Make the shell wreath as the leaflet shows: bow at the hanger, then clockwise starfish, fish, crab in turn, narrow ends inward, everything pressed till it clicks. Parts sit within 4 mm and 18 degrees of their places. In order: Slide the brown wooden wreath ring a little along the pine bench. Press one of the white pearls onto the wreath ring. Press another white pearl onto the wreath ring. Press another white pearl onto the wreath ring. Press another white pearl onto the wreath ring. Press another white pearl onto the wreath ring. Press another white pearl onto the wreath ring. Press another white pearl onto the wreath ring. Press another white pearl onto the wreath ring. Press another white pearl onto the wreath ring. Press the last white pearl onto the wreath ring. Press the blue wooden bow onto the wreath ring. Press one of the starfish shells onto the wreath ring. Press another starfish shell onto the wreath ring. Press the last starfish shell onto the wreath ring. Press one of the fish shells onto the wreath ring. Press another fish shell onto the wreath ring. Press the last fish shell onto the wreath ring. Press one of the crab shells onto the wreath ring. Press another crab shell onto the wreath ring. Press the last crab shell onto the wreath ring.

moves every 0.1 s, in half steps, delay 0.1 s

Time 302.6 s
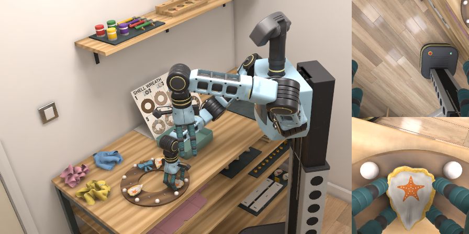C532 R473802597503600501450503414045t519470630i519532631m481524630r481477630e524740651 L492681507496600500494500600112t519566631i519434631m481434631r481566631e567645501

R505494504t500497500i500503500m500503500r500497500
R505488504t500495500i500504500m500504500r500495500
R503478502t500494500i500505500m500509500r500489500
R503460502t500497501m500510500r500490501
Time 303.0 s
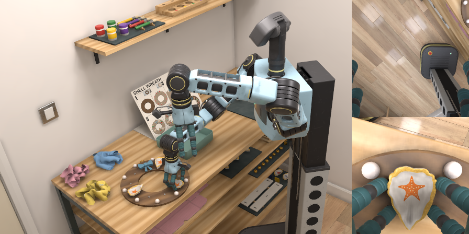C532 R473801597503600501450502413051t519468630i519535631m481528631r481475630e524741651 L492681507496600500494500600112t519566631i519434631m481434631r481566631e567645501

R502446501i500501500m500508500
R499454502i500498500m500503500
hold
hold
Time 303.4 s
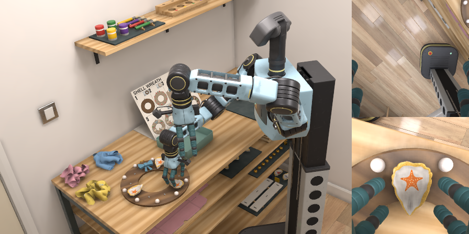C532 R473793597503600501450502414057t519465631i519537631m481536631r481465631e523740652 L492681507496600500494500600112t519566631i519434631m481434631r481566631e566645501

hold
hold
Re503502492
Re514512483
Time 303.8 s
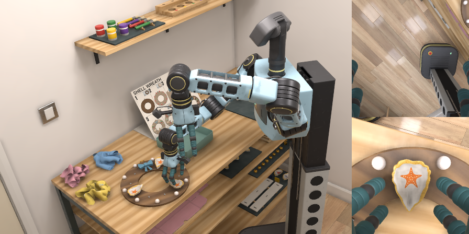C532 R473793597503600501450502414055t519465631i519536631m481536631r481465631e523740652 L492681507496600500494500600112t519566631i519434631m481434631r481566631e566645501

Re522518472
Re527522466
hold
hold
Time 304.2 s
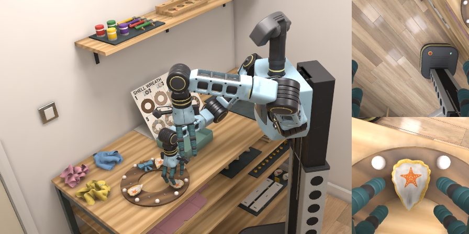C532 R473793597503600501450502414055t519465631i519536631m481536631r481465631e527743648 L492681507496600500494500600112t519566631i519434631m481434631r481566631e567645501

R503498502502500501500
hold
hold
hold
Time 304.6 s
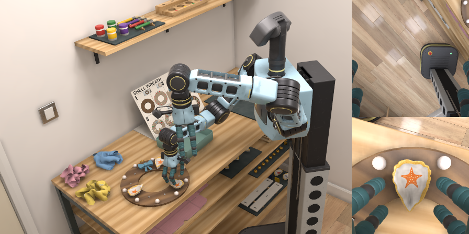C532 R473793597503600502450503414055t519465631i519536631m481536631r481465631e527743647 L492681507496600500494500600112t519566631i519434631m481434631r481566631e566645501

R506480512500512500500
R510460526500524500500
R524454557500534500500
R534462586500542500500
R544476606500546500500
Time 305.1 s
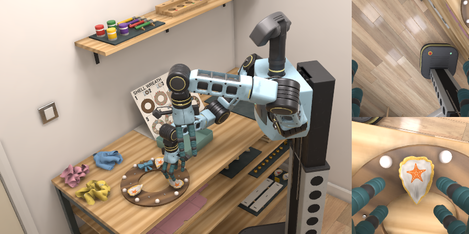C532 R475787602503600501439502421055t519465631i519536631m481536631r481465631e530747653 L492681507496600500494500600112t519566631i519434631m481434631r481566631e566645501

R545486614501546498500
R546494616501546498500
R547496614501546498500
R550498611501546498500e554522576
